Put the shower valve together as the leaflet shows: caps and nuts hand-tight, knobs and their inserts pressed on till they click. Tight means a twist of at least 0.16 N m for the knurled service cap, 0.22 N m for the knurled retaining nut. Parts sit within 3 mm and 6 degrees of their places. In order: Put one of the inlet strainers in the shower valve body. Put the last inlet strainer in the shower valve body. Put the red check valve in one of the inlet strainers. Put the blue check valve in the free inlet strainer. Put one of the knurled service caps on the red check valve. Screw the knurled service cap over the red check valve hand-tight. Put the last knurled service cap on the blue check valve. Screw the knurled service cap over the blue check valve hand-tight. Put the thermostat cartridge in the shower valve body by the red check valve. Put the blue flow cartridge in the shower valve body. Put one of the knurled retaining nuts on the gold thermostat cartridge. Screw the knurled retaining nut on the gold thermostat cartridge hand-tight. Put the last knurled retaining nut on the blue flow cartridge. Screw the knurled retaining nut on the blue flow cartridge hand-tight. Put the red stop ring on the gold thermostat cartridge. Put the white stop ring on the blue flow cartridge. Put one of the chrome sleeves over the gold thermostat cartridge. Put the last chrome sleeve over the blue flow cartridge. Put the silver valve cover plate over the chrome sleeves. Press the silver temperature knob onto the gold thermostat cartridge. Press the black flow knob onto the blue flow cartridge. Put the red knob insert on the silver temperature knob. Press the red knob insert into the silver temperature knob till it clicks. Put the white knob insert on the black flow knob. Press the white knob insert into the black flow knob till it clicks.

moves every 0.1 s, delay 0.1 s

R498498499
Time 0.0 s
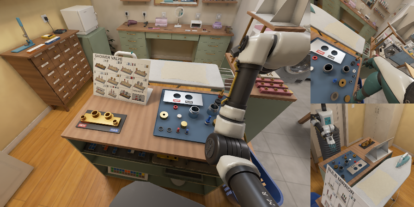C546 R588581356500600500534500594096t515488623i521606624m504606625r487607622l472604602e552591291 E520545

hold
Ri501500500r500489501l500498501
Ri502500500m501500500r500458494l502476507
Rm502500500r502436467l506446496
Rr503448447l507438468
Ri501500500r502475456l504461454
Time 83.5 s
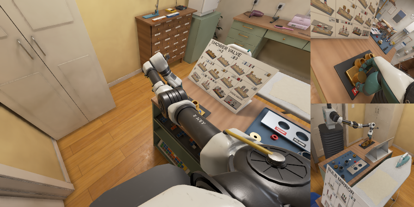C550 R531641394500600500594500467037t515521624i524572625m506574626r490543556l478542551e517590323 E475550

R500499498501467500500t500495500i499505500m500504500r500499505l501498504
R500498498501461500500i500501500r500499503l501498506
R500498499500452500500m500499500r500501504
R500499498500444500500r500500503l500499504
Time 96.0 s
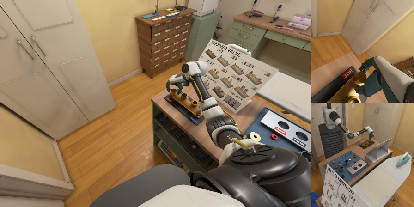C550 R531642394501600500403501524046t515517625i524577626m507577626r490540566l479539560e561604313 E475550

R498497498500463501500t500512500i500488500m500488500
R498496498500480501500i500488500m500488500
R500497498500493500500t500512500i500489500m500488500
Rt500498499i500499499m500497499
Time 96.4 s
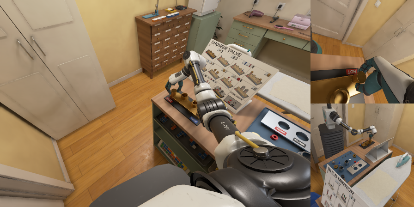C550 R531642394500600500400500491030t515523625i524569626m507568626r490540566l479539560e554596320 E475550

R500498498500499499500t501513496i499492498m499494497r500500499l500500499
Rt502525492i498487496m499489495r500500497l500500497
R501498499500510500500t503533489i498483495m499485494l501500497
R501498498500527500500t503532489r500500497
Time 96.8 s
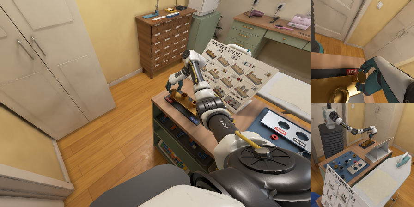C550 R531642394500600500400500490028t515524624i524567626m506567625r490540564l479539558e554597320 E475550

R500498498501541500500i497483495r500500497l501501497
R500498498501549500500m500485494
R500498498500553500500r500500497
R499498498500554500500r500500497l500500498
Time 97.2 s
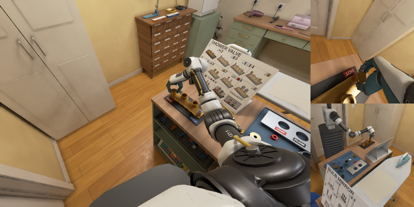C550 R531642394500600500410500544027t514525624i524568626m506567625r490540561l479540555e565608307 E475550

R499498498500555500500
R498498498501557500500t505531489r500501497l500500498
R498498498501559500500
R498498498500560500500
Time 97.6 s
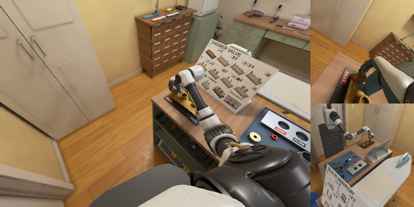C550 R531642394500600500464500593027t514525624i524567626m507567625r491540558l479540553e557618297 E475550

R498498499500561500500t505530490m499485494r499501499l500501499
R498498499500561499500
R498498499500560499500
R498498499500561499500t505529490i498484495m499486494r500501499l500501499
